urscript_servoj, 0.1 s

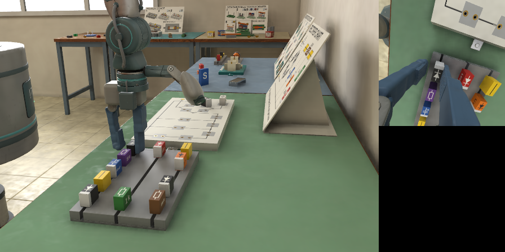R joints 38 51 118 0 10 85, 387 -275 37, 0 0 -100, 85 -53 0, 32. Torso joints 280. Base. Camera 221 -1076 356, 33 89 -32, 94 -35 -2
servoj([0.6565, 0.8930, 2.0667, -0.0067, 0.1780, 1.4818])
rq_move(165)
set_torso([0.280])
set_base([0.000, 0.000, 0.0000])

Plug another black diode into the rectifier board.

servoj([0.6561, 0.8942, 2.0657, -0.0058, 0.1792, 1.4814])
rq_move(255)
